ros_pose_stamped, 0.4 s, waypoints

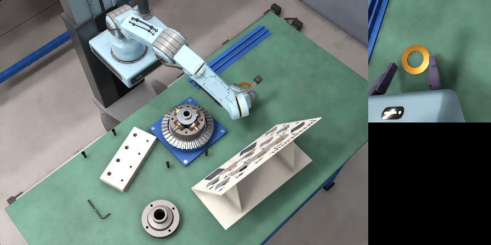R 613 203 27, -27 75 -61, 94 34 0, 72. Base. Camera 1176 -578 1453, -39 30 -87, 66 75 -4
pose: {position: {x: 0.6134, y: 0.2032, z: 0.0266}, orientation: {x: -0.513, y: -0.734, z: -0.254, w: 0.364}}
gripper: {position: 0.0720}
base: {forward: 0.0000, left: 0.0000, turn_left: 0.000}

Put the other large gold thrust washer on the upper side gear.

pose: {position: {x: 0.6140, y: 0.2036, z: 0.0137}, orientation: {x: -0.513, y: -0.735, z: -0.254, w: 0.364}}
base: {forward: 0.0000, left: -0.0001, turn_left: 0.000}
